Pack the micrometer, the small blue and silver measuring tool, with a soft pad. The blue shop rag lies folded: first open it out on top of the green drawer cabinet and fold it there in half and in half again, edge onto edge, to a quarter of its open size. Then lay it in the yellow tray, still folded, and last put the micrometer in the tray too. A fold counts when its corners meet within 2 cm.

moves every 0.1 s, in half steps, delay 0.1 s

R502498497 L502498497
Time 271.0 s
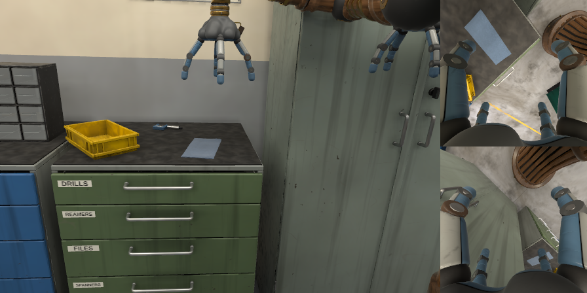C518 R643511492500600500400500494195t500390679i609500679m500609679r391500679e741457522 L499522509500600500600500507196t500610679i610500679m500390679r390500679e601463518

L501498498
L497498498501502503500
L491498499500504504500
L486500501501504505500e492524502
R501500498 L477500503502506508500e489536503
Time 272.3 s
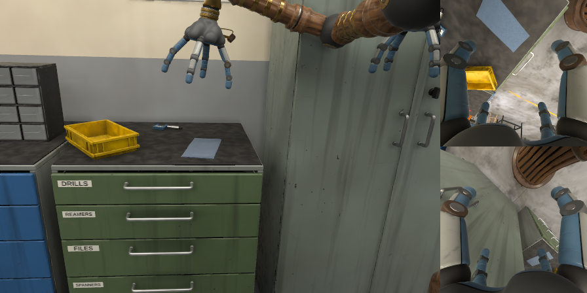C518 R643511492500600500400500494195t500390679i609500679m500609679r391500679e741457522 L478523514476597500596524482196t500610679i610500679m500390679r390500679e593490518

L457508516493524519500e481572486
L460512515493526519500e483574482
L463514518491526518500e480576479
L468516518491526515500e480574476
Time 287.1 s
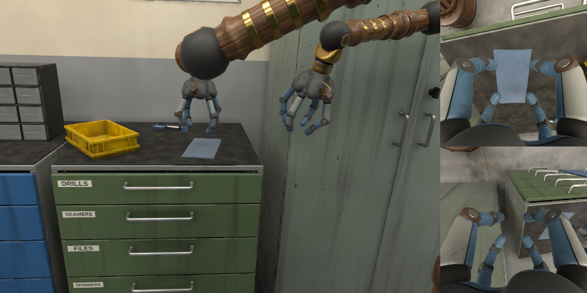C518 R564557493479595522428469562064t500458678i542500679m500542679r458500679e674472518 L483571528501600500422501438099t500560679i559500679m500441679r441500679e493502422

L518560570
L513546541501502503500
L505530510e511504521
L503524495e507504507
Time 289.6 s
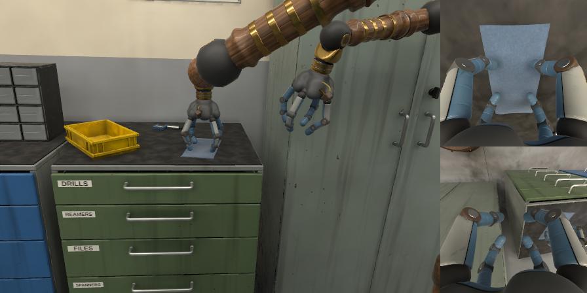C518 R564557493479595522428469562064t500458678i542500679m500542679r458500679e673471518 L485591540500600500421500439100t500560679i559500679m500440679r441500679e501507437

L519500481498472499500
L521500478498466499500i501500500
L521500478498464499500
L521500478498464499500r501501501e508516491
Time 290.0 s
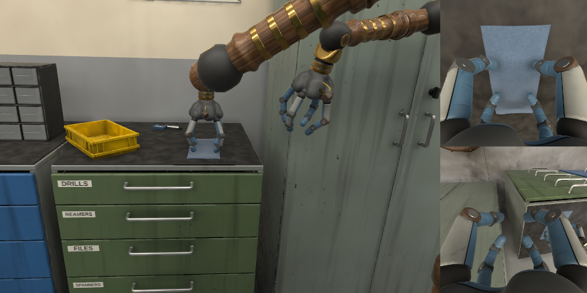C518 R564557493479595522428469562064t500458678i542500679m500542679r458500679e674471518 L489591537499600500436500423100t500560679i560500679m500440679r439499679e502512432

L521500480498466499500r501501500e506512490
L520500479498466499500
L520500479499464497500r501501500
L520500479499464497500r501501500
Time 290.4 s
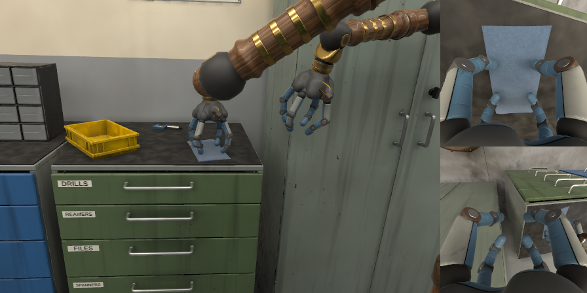C518 R564557493479595522428469562064t500458678i542500679m500542679r458500679e674471518 L493591533499600500459500409100t500560679i560500679m500440679r440500679e504516428

L521500478498466499500
L522500479498466499500r501501500
L520500479498464499500
L520500479500464500500r501501500
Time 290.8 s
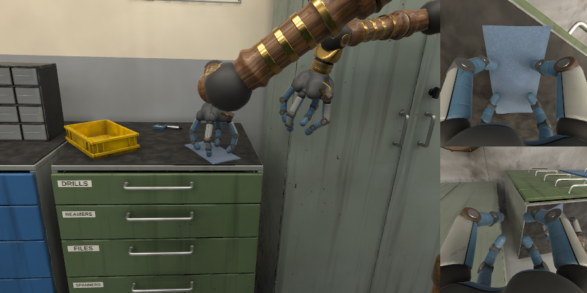C518 R564557493479595522428469562064t500458678i542500679m500542679r458500679e674471518 L497591529500600500484500401100t500560679i560500679m500440679r440500679e508522424

L520500479500464500500r501501500e515518491
L520500479498464499500
L520500479498466499500
L521500480500466500500
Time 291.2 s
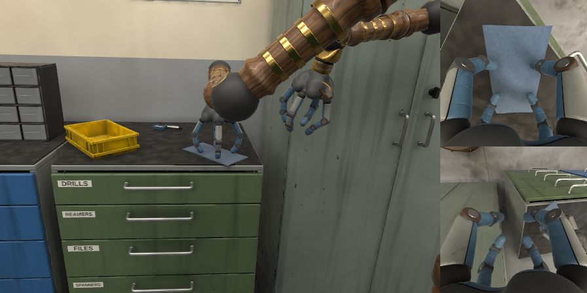C518 R564557493479595522428469562064t500458678i542500679m500542679r458500679e674471518 L500591525500600500512500401100t500560679i560500679m500440679r441500679e512527420

L520500479501464498500
L520500479501466498500
L520500482498466499500
L517500484498464499500e517516499
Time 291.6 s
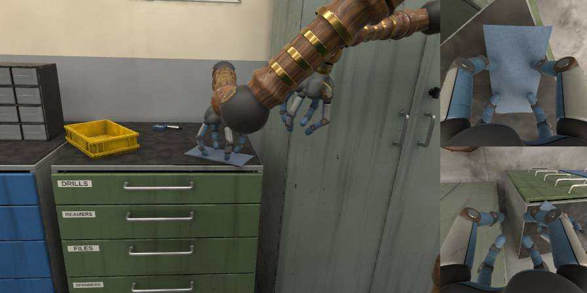C518 R564557493479595522428469562064t500458678i542500679m500542679r458500679e673471518 L504591521500600501538501407100t500560679i560500679m500440679r441500679e517533417

L509500489500464500500e514514499
L507500493500466500500r499501501e516514505
L505500496500466500500e516512508
L504500498500466500500i499500500
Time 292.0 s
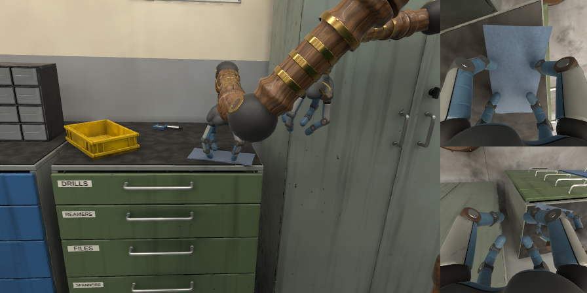C518 R564557493479595522428469562064t500458678i542500679m500542679r458500679e673471518 L506591519500600500561500421100t500560679i560500679m500440679r441500679e521536417

L504500498501468498500
L501500498500480500500r499500500
hold
Lr498501500
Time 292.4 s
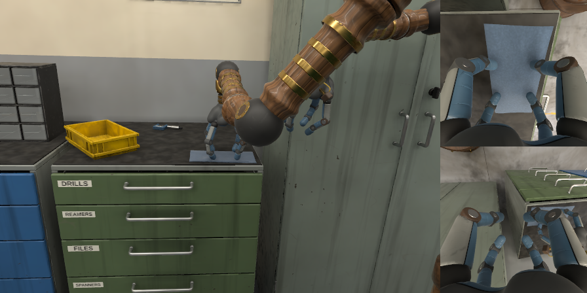C518 R564557493479595522428469562064t500458678i542500679m500542679r458500679e673471518 L506591519500600499575500434100t500560679i559500679m500440679r441500679e523538418

Li501500500
hold
Lr498500500
L502496497t500497500i497499500m500503500r502500500
L498470496501504498500t500491500i492500500m500509500r508500500
L491444495501510498500t500488500i488500500m500512500r512500500
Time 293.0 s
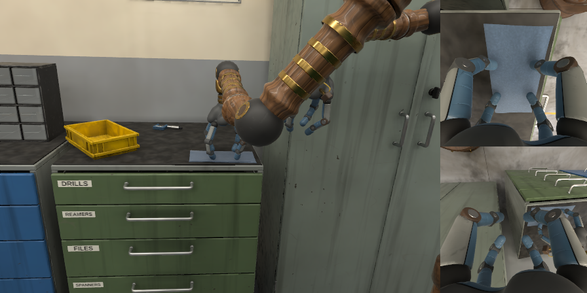C518 R564557493479595522428469562064t500458678i542500679m500542679r458500679e673471518 L506588519500600500574500433094t500556679i557500679m500443679r443500679e523537418

L490454494503522499500t500488500i488500500m500512500r512500500e469476500
L490478494504532498500t500495500i489500500m500510500r511500500e471478494
L488492493502534497500t500495500i495500500m500505500r505500500e475480494
L488494493502536497500t500499500i499500500m500501500r501500500e478480494
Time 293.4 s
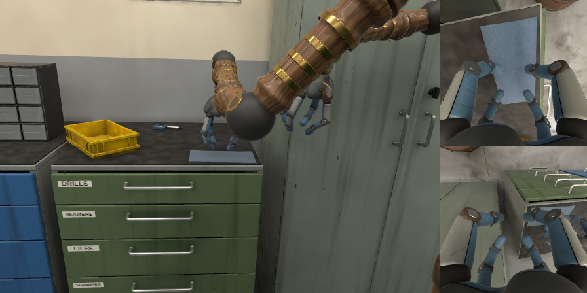C518 R564556493479595522428469562064t500458678i542500679m500542679r458500679e673471518 L503582518502600502558500419070t500546679i544500679m500456679r456500679e517533416

L488496493502536497500t500488496i485500495m500515495r514500495e480482495
L486496492503534499500t500498500i498500500m500502500r502500500e479482492
L486496492504534498500t500494498i491500497m500509497r509500497
L485496493504536498500t500504502i506500502m500494502r495500502
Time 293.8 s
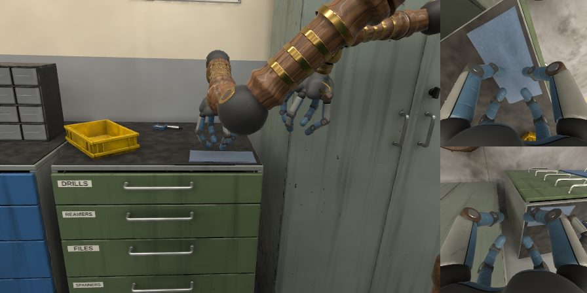C518 R564557493479595522428469562064t500458678i542500679m500542679r458500679e674472518 L499582517504600503534501406058t500539678i538500677m500462677r462500677e513529413

L485496493504536498500
L486496492502534497500
L485496491501534498500
R497502501 L486498492503534499500
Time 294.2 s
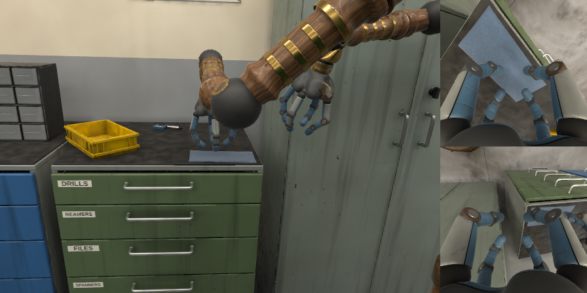C518 R564557493479595522428469562064t500458678i542500679m500542679r458500679e674471518 L496582516507600503506502400064t500542679i542500678m500458679r459500678e509525411

R474516515495500501500 L485496493504534498500
R451532531490500505500 L485496493502536497500e479474499
R439540538487498506500 L485496493502536497500e478474501
R438540540487498506500 L485496493504534498500e481478500
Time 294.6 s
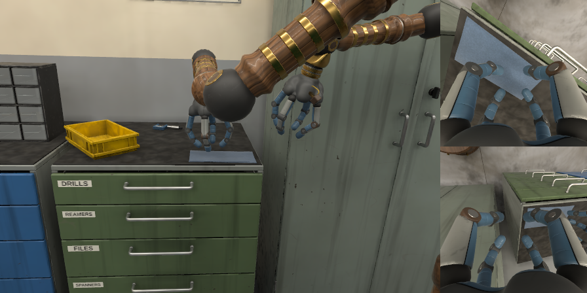C518 R554563499477596516428472564064t500458678i542500679m500542679r458500679e670476515 L492581515510599503478505402065t500542679i542500678m500458679r458500678e505521410

R438538540489498507500 L486496492504534498500
R439538538489498507500 L486494492503534499500
R439538538489498507500e454526467 L486496492503534499500
R439538538490498508500e447524463 L486496492502536497500
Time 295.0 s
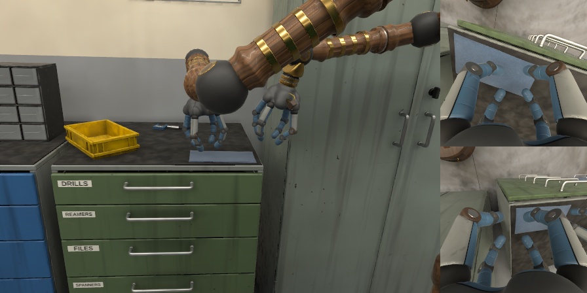C518 R540572508474596506428476565064t500458678i542500679m500542679r458500679e661483509 L489581513512599502453508412065t500542679i542500678m500458679r458500678e502517409

R438538540490498508500e439528454 L485496491502536497500
R443536536489500507500e437534445 L488496493504532498500
R467522520494500506500e458526461 L493496496503518499500
L499498497
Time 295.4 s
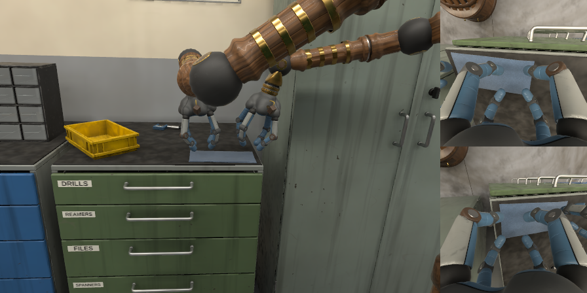C518 R528580515470595497428479566064t500458678i542500679m500542679r458500679e650488500 L485581512514599501435510425065t500542679i542500678m500458679r458500678e499513409

L504496498
R505496499
hold
hold
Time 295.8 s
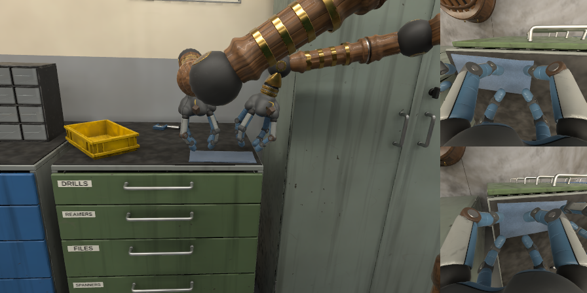C518 R528580515469595498429478566064t500458678i542500679m500542679r458500679e651489500 L486581512514599501435510425065t500542679i542500678m500458679r458500678e499513409

hold
L501498498
hold
L503498499
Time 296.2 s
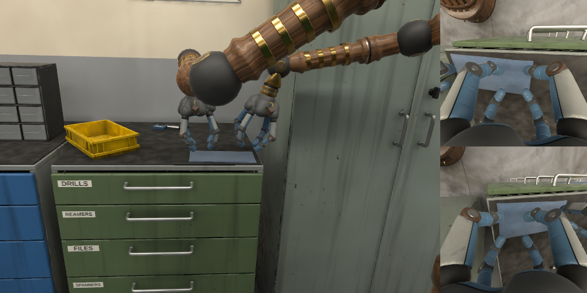C518 R528580515469595498428478566064t500458678i542500679m500542679r458500679e651489500 L485581512514599501435510425065t500542679i542500678m500458679r458500678e499513409

hold
hold
R495516492500504500500 L495516497500504500500
R489534487500506500500 L490534496500508500500
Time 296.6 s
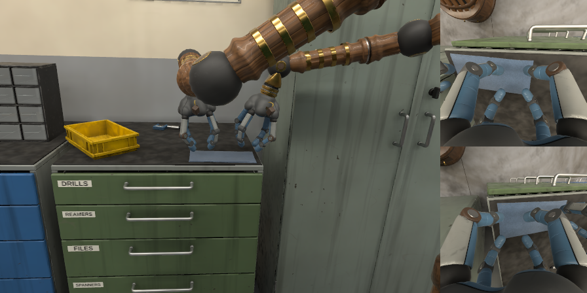C518 R527581515469595499429478567064t500458678i542500679m500542679r458500679e650489499 L485583512514599501434510426065t500542679i542500678m500458679r458500678e500513410

R491532488500504500500 L493532496
R499518495 L499520497
R504512498 L504514498
R505512499 L505510499
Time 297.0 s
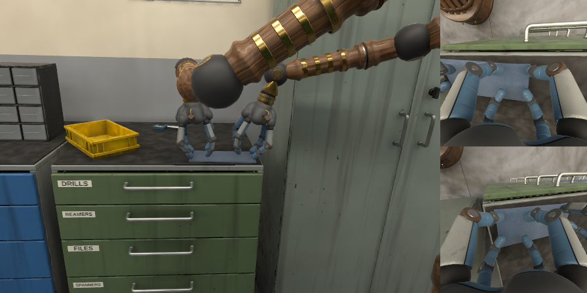C518 R526587514469595499430478569064t500458678i542500679m500542679r458500679e647492496 L484589512515599500432510427065t500542679i542500678m500458679r458500678e501515411

L504504498
hold
R502498497
L501500498
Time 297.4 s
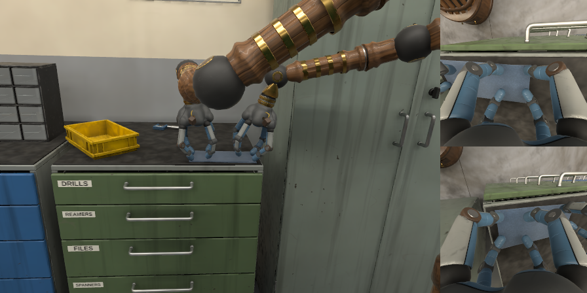C518 R526588514469595499430478569064t500458678i542500679m500542679r458500679e647493495 L484590512514599500432510427065t500542679i542500678m500458679r458500678e501516411

hold
Lt500501500
R504498498
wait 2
R505498499t500504500i496500500m500496500r504500500 L501498498t500496500i496500500m500504500r504500500
R507498500 L498498499
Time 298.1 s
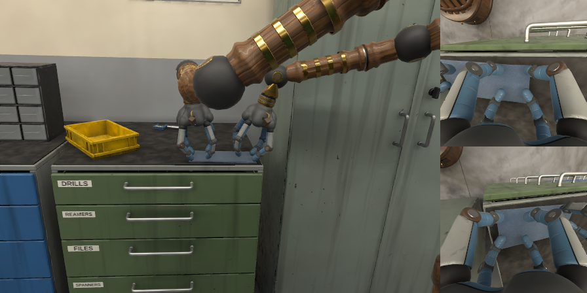C518 R526588514469595499431478569063t500459678i541500679m500541679r459500679e647493496 L484590512514599500432510427063t500541678i542500679m500458679r459500678e501515411

R507498500t500504500i496500500m500496500r504500500 L497498501i496500500m500505500
R508498498t500504500i496500500m500495500r504500500 L497498501t500496500i496500500m500505500r504500500
R508498498t500504500i496500500r504500500 L498498499i496500500m500505500
R507498500t500504500i496500500m500495500r504500500 L498498499t500496500i496500500m500505500r504500500
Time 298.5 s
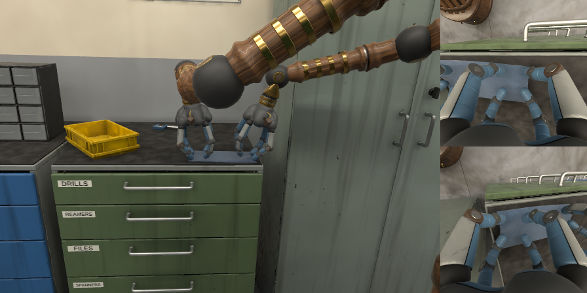C518 R527589514469595499431478569052t500464678i536500679m500536679r464500679e649493497 L483590513514599500432510427052t500535678i536500679m500464679r464500678e501515411

R506498501t500504500i495500500m500495500r504500500 L498498499t500496500i496500500m500505500r504500500
R506498501t500504500i495500500m500495500r504500500 L500498500i496500500m500505500
R507498500t500504500i495500500m500495500r504500500 L499498502t500496500i496500500m500505500r504500500
R507498500t500504500i495500500m500495500r504500500 L497498501i496500500m500505500
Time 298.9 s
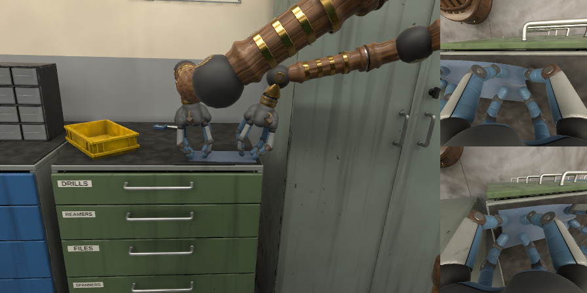C518 R528589515469595499431478569041t500469678i531500679m500530679r468500679e649493497 L482590513514599500432510427042t500531678i532500679m500470679r468500678e501515412

R507498500t500504500i495500500m500495500r505500500 L498498499t500496501i496500500m500505500r504500501
R507498500t500504500i495500500m500495500r505500500 L498498499t500497501i496500500m500505500r504500501
R507500500t500504500i495500500m500495500r505500500 L498498499t500496500i495500500m500505500r504500500
R507500500t500504500i495500500m500495500r505500500 L498498499t500495500i495500500m500505500r505500500
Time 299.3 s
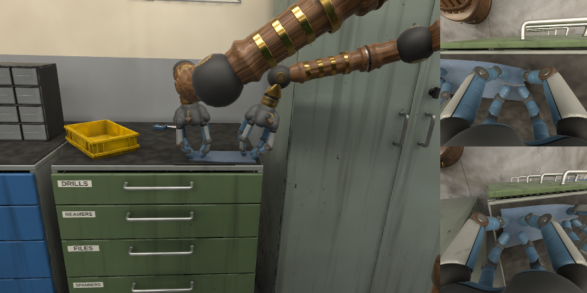C518 R529589515469595499431478569031t500474678i525500679m500525679r474500679e650493497 L481590513514599500432510427031t500526679i527500679m500476679r473500679e500514413

R507498500t500504500i495500500m500495500r505500500 L499498502t500495500i495500500m500505500r505500500
Rt500504500i495500500m500495500r505500500 L499498502t500496500i495500500m500506500r505500500
R505498499t500504501i495500500m500494500r505500500 L500498500t500495500i495500500m500506500r505500500
R507498500t500504501i494500500m500494500r505500500 L498498499t500495500i495500500m500506500r505500500
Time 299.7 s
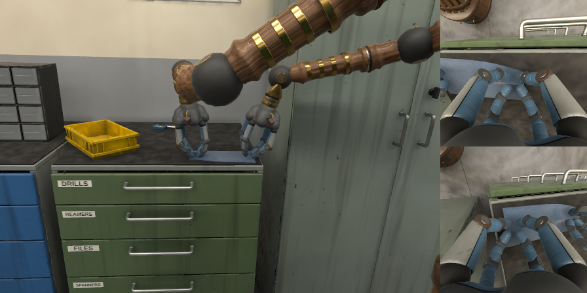C518 R529589516469595499431478569020t500479679i520500679m500519679r479500679e651494498 L480590514514599500432510427020t500521679i522500679m500482679r478500679e500514413

R507498500t500505500i494500500m500494500r505500500 L497498501t500495500i495500500m500506499r505500500
R507498500t500506500i494500500m500494500r506500500 L497498501t500495500i495500500m500506499r506500500
R507500500t500506500i494500500m500494500r506500500 Lt500495500i494500500m500506500r506500500
R507498500t500505499i494500499m500494499r506500499 L498498499t500495500i494500500m500506500r506500500
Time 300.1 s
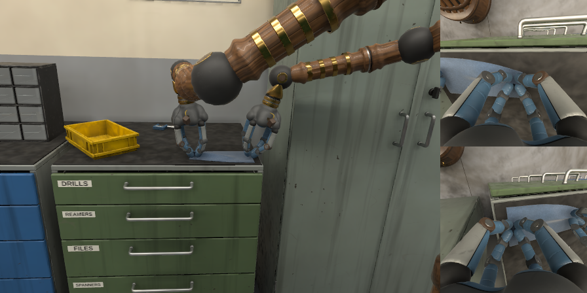C518 R530589516469595499431478569007t500486679i513500680m500513680r485500679e652494498 L479590514514599500432510427010t500515679i517500680m500486680r483499680e500514414

R505498499t500506499i493500499m500493499r506500499 Lt500494499i493500499m500507499r507501499
Rt500506499i492500500m500492500r506500499 Lt500498498i492499498m500506499r508501498
R504494498i491500501m500491500r507500499 L504496498t500496498i495499498m500505498r505501498
R503488499t500507499i490500498m500490498r509500500 L503492499t500492496i489499494m501511494r511501494e495490509
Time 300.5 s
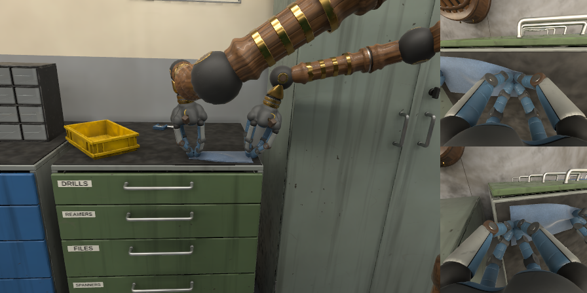C518 R531589516469595499431478569003t500488680i511500683m500511683r488500681e652494499 L478589515514599501432510427008t500516680i515501681m499488682r485499681e500513414

R502474504t500505497i491500494m500492494r507500496 L502478504t500487494i484499491m501517490r515501491
R502462508t500507497m500492493r508500495e493476507 L502462508t500485492i481499488m501521487r519502488
R503456511t500506497i493500494m500493494r507500495 L503456511i482499489m502520488r518502489
R503458511t500508497i490500494m500490494r509500495 L503460511
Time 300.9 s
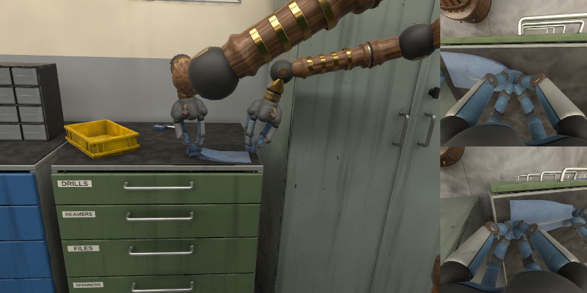C518 R531582519469595499431478569002t500490681i511500682m500511682r488500681e653490502 L478583517514599501432510427005t500513680i513502680m498489681r487498680e498510415

R502476504t500506497i491500495m500491495 L502474504
Rr508500496
Rt500505497i492499495m500492495r507500496 L501498498
Rt500505497m500491495r508500496
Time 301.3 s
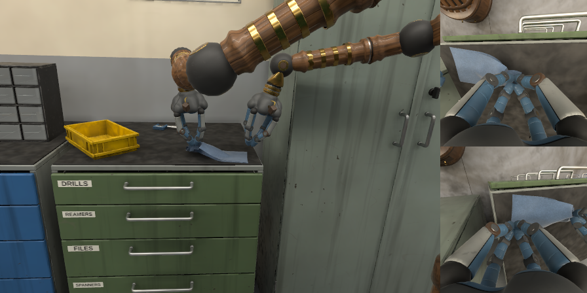C518 R531580519469595499431478569001t500490680i511501681m500512682r488501681e653489502 L478580517514599500432510427005t500513680i513502680m498489681r487498680e497509416

Ri491500495
R504496498r508500495 L504496498
hold
R504496498t500505497m500490495
Rm500491495r508500496
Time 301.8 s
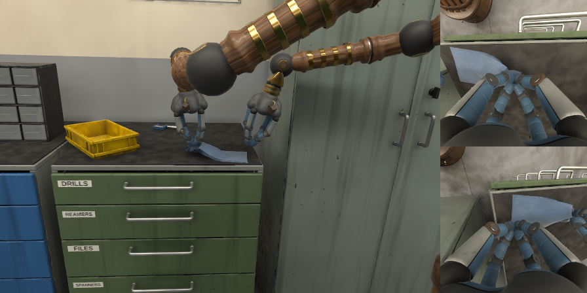C518 R531579519469595499431478569001t500490680i511501681m500512681r488501680e654489502 L478580518514599500432510427005t500513680i513502680m498489681r487498680e497509416

Ri491499495
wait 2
R499498495t500501498i495499496m500495496r504500497
R494500491500502500500t500486500i511499499m499510498r489500499
R492502490t500471500i526499500m499527499r471500502
R491502492502502501500t500469500i531500500m499524498r469500500
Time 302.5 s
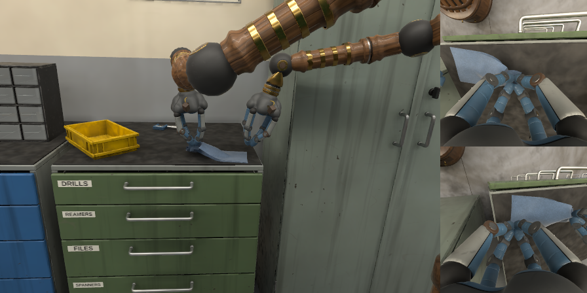C518 R529580519469595499431478569012t500483679i515500679m499515679r485501679e652489501 L478580518514599500432510427005t500513680i513502680m498489681r487498680e497509416

R491502492t500479499i525500500m500525500
R492502490500502500500i513500499m500514500r489500498
R492502490m501508500
R492502490500502500500
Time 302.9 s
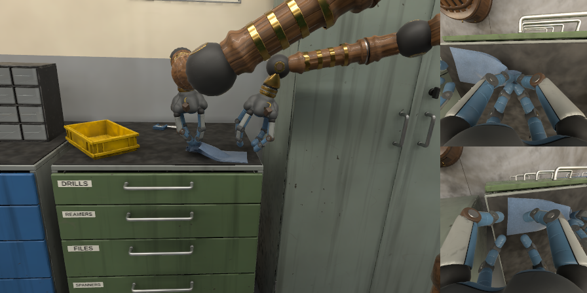C518 R527581517469595500432478570066t500457679i543500679m499542679r457501679e649489499 L478580518514599500432510427005t500513680i513502680m498489681r487498680e497509416

R494502491t500501500i500500499m501500500r500499500
R494502491502502501500i499500500
R492502490m500499500r501499500
R492502490500502500500r501500500
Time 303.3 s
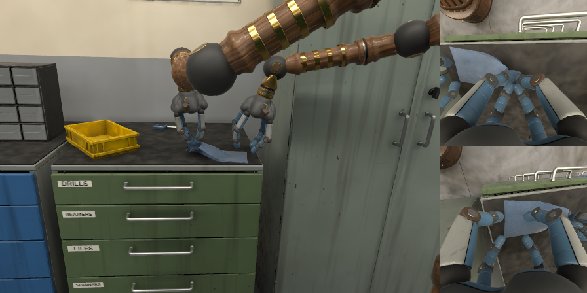C518 R524582516469595500433478571066t500457679i543500679m500543679r457500679e646489496 L478580518514599500432510427005t500513680i513502680m498489681r487498680e497509416

R491502492500504500500
R493502493
R492502490
R492502490502502501500
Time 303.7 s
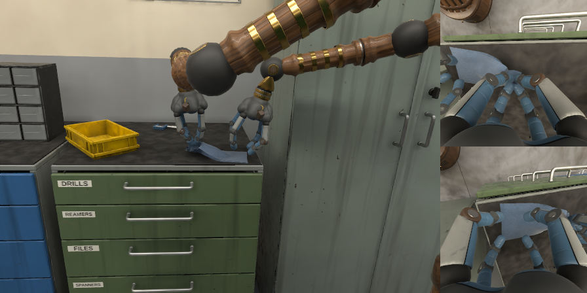C518 R522583515470595501434478572065t500458679i543500679m500543679r458500679e643489494 L478580517514599500432510427005t500513680i513502680m498489681r487498680e497509416

R494502491
R494502491500502500500
R492502490
R494502491499502502500
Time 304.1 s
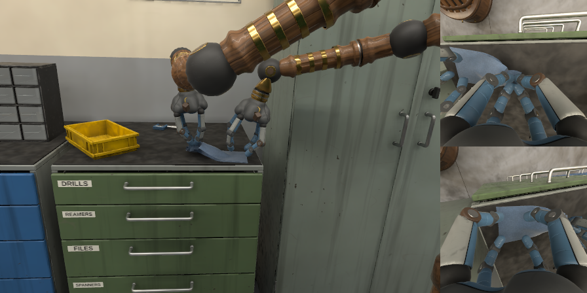C518 R519584513470595501435478573065t500458679i543500679m500543679r458500679e640490491 L478580518514599500432510427005t500513680i513502680m498489681r487498680e497509416

R498506492
R502512497
R504514498
R504512498
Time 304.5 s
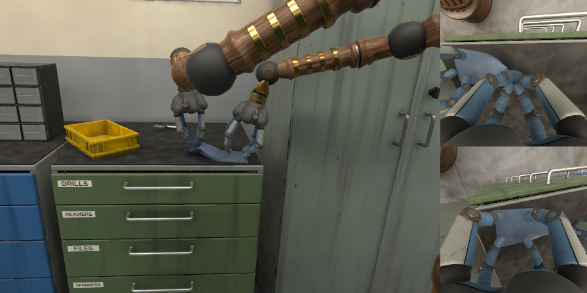C518 R518587512469595501436478574065t500458679i543500679m500543679r458500679e639491489 L478580518514599500432510427005t500513680i513502680m498489681r487498680e497509416

hold
R505498496
hold
hold
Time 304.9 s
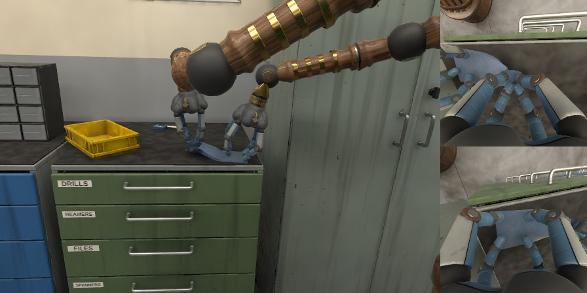C518 R518588512469595501436478574065t500458679i543500679m500543679r458500679e639492489 L478580518514599500432510427005t500513680i513502680m498489681r487498680e497509416

hold
R505498499t500502500i497500500m500498500r503500500
R506498501t500508500i491500500m500492500r508500500
R508498502t500512500i488500500m500488500r512500500
R509498501t500502500i498500500m500499500r502500500
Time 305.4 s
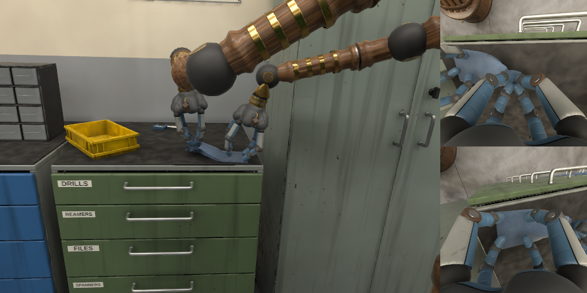C518 R518588513469595501436478573060t500460679i540500679m500540679r460500679e639492489 L478580518514599500432510427005t500513680i513502680m498489681r487498680e497509416

R509498501t500504498i492500497m500493497r508500497
R508498502t500508497i486500495m500487495r513500495
R509498501t500501500i498500500m500499500r502500500e488492493
R507496500t500501502i501500502m500500502r500500502e490492494
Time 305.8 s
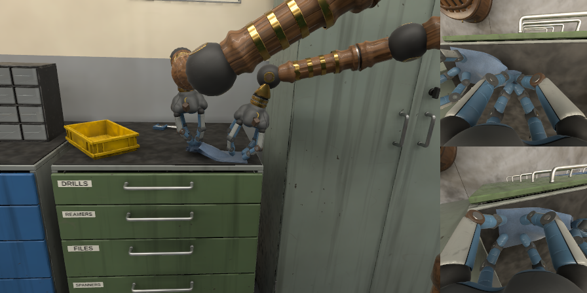C518 R519589514469595501436478574037t500471677i526500676m500528676r473500676e640491490 L478580518514599500432510427005t500513680i513502680m498489681r487498680e497509416

R506496501t500498501i502500501m500503501r498500501
R509498501t500505498i493500497m500494497r506500497
Rt500501500i500499500m500501500r499500500
Rt500503499i496500499m500497499r504500499
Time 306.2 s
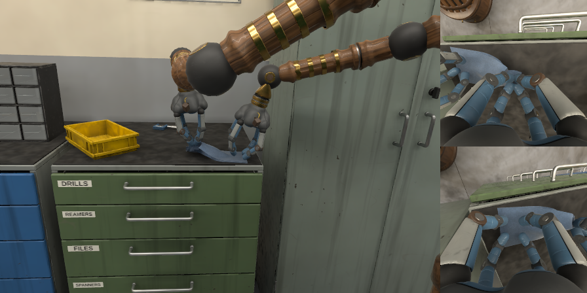C518 R520589515469595501436478574037t500471677i526500677m500528676r474500676e641491491 L478580518514599500432510427005t500513680i513502680m498489681r487498680e497509416

Rt500505498i493500497m500493498r507500497
Rt500499501i503500502m500502502r497500502
Rt500496502m500506503
R500496496t500492502i510500503m500510503r490500503
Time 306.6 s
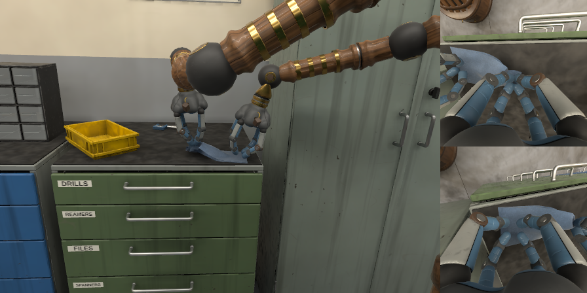C518 R520589515469595501436478574034t500473677i524500677m500527677r475500677e640491491 L478580517514599500432510427005t500513680i513502680m498489681r487498680e497509416

R500494493t500490501i512500501m500511501r489500501
R500492493t500489500i513500500m500510500r488500500
R501494494m500508500r490500500
R501496494i506500500
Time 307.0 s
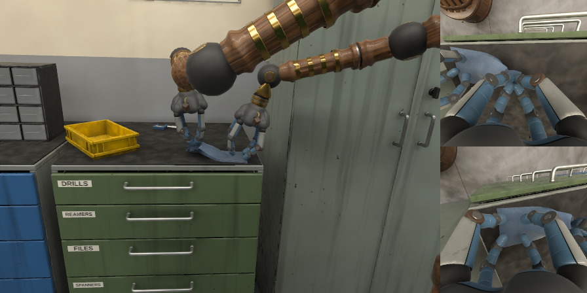C518 R519588514469595501436478574058t500461679i538500679m500539679r462500678e640491490 L478580518514599500432510427005t500513680i513502680m498489681r487498680e497509416

R500496493t500498500
R500496493
R500496493
R500496496
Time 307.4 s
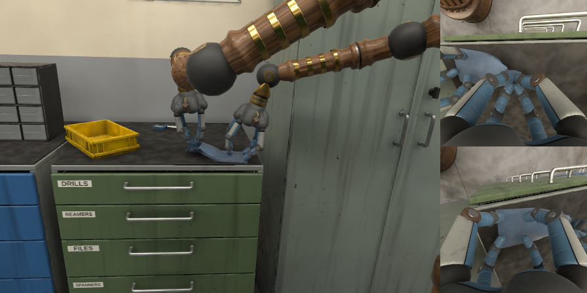C518 R519588513469595501436478573064t500458679i542500679m500542679r458500678e639491489 L478580518514599500432510427005t500513680i513502680m498489681r487498680e497509416

R500494496
R503496495
R503500495
R504504498
